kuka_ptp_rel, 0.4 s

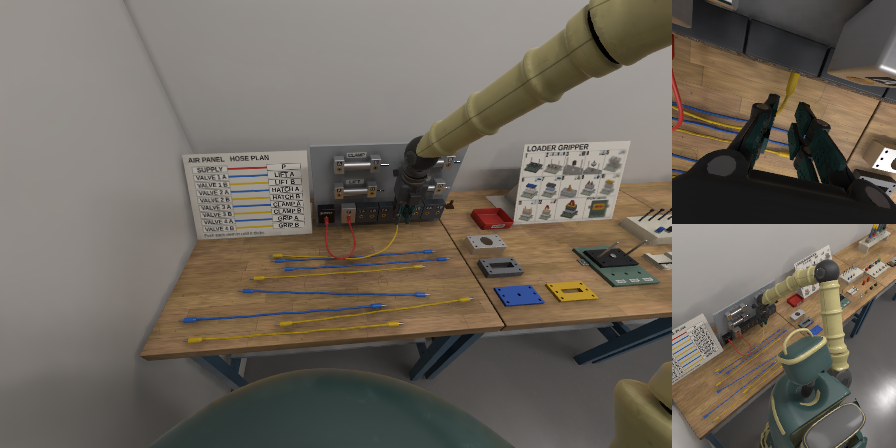R joints 143 14 19 111 -40 -36 29, 715 -153 123, 11 2 -99, 17 -99 0, 24. Torso joints 556. Head 6 43. Camera 131 7 610, 73 7 -68, 10 -100 0

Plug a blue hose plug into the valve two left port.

PTP_REL {A1 0.57, A2 -0.46, A3 -0.87, A4 0.51, A5 0.76, A6 0.57, A7 1.75}
